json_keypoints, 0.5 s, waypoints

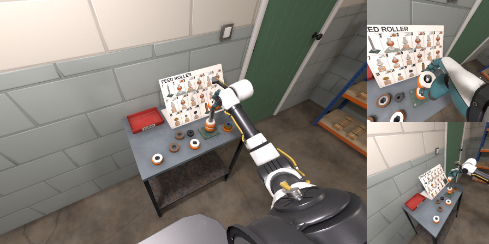R 558 -457 222, 28 31 -91, 74 -67 0, 49, tips 16 14 125, 24 77 125, 7 79 125, -10 43 56, -22 42 51. Base. Head -26 46. Camera 65 -42 753, 61 -30 -73, -45 -90 0
{"arm": {"points": [523.4, -494.4, 330.4, 532.2, -434.0, 221.5, 583.1, -480.5, 221.6], "thumb": [15.6, 14.2, 124.5], "index": [24.0, 77.2, 125.5], "middle": [7.0, 79.1, 125.3], "ring": [-9.8, 42.6, 55.7], "little": [-22.1, 42.1, 50.7]}, "base": [0.0, 0.0, 0.000], "head": [-0.462, 0.811]}

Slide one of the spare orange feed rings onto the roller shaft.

{"arm": {"points": [523.3, -493.3, 276.3, 537.1, -437.5, 167.5, 577.5, -474.4, 167.5], "thumb": [19.5, 59.8, 108.5], "index": [21.6, 55.8, 120.4], "middle": [6.0, 54.6, 117.3], "ring": [-9.9, 41.9, 56.1], "little": [-21.8, 42.2, 50.7]}, "base": [0.1, -0.1, 0.000]}
